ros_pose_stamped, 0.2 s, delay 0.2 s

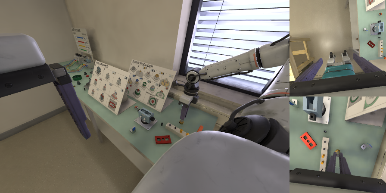R 247 -562 78, 0 0 -100, 0 -100 0, 13. L 304 -25 363, 0 0 -100, 0 -100 0, 128. Base. Head -50 35. Camera 127 -68 540, 53 -63 -57, -77 -64 0
right_pose: {position: {x: 0.2473, y: -0.5617, z: 0.0784}, orientation: {x: -1.000, y: 0.002, z: -0.001, w: 0.001}}
right_gripper: {position: 0.0132}
left_pose: {position: {x: 0.3040, y: -0.0250, z: 0.3634}, orientation: {x: 1.000, y: 0.001, z: 0.000, w: 0.001}}
left_gripper: {position: 0.1280}
base: {forward: 0.0000, left: 0.0000, turn_left: 0.000}
head: {pan: -0.872, tilt: 0.612}

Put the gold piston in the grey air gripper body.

right_pose: {position: {x: 0.2475, y: -0.5616, z: 0.1299}, orientation: {x: -1.000, y: 0.002, z: -0.001, w: 0.001}}
right_gripper: {position: 0.0076}
left_pose: {position: {x: 0.3039, y: -0.0249, z: 0.3634}, orientation: {x: 1.000, y: 0.001, z: 0.000, w: 0.001}}
base: {forward: 0.0001, left: 0.0000, turn_left: 0.000}
